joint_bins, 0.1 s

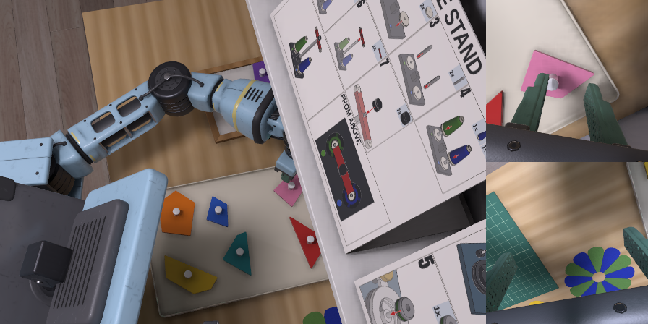R joints 170 32 -85 88 -54 115 -114, 461 -166 286, 0 0 -100, 0 100 0, 110. L joints 143 38 -90 68 97 -101 -4, 650 306 67, 0 0 -100, 56 83 0, 38. Torso joints 195. Base. Camera 453 -277 1399, 6 41 -91, 100 -1 6

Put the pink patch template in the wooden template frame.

128 128 128 128 128 128 128 255 127 126 128 129 128 129 130 87 128 128 128 128
